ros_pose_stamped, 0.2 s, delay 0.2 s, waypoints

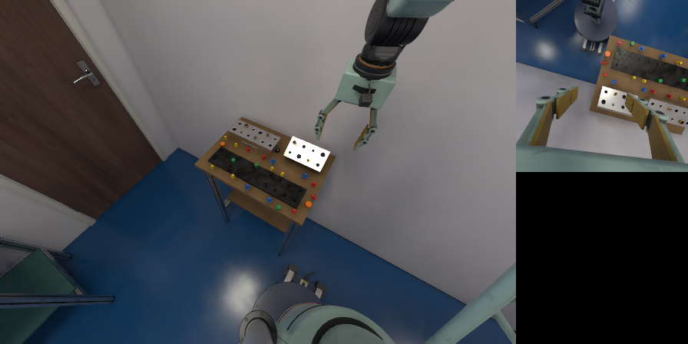R 584 248 1167, 0 -2 -100, -14 99 -1, 120. Base. Head 32 56. Camera 40 246 1647, 48 29 -83, 52 -85 0
pose: {position: {x: 0.5841, y: 0.2481, z: 1.1671}, orientation: {x: 0.068, y: -0.998, z: 0.008, w: 0.002}}
gripper: {position: 0.1201}
base: {forward: 0.0000, left: 0.0000, turn_left: 0.000}
head: {pan: 0.550, tilt: 0.979}

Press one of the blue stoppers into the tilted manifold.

pose: {position: {x: 0.5791, y: 0.3193, z: 1.1320}, orientation: {x: 0.094, y: -0.996, z: 0.002, w: 0.000}}
gripper: {position: 0.0872}
base: {forward: -0.0003, left: 0.0000, turn_left: 0.000}
